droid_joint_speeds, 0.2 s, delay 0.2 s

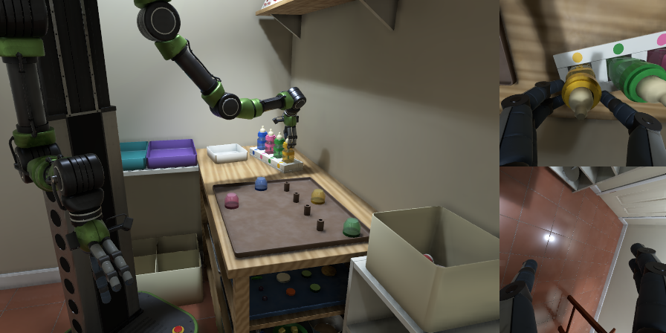R joints 14 -12 117 0 -103 0, 471 -319 907, 66 -17 -73, 71 -18 68, 126, tips 0 -75 146, 12 74 147, -12 74 147. L joints 63 34 64 -38 -84 -109, 302 791 929, 0 0 -100, -69 72 0, 46, tips 0 31 145, 12 -33 147, -12 -30 146. Torso joints 696. Base. Camera 994 -642 1350, -51 80 -32, 84 54 0

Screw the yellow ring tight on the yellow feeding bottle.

[0.00, 0.00, 0.00, 0.00, 0.00, 0.00, 0.00, 0.000, 0.000, 0.000, 0.000, 0.000, 0.000, 0.000, 0.000, 0.000, 0.00, 0.00, 0.01, 0.00, -0.01, 0.00, 0.75, 0.000, 0.000, 0.000, 0.000, 0.000, 0.000, 0.000, 0.000, 0.000, 0.000, 0.000, 0.000, 0.00]
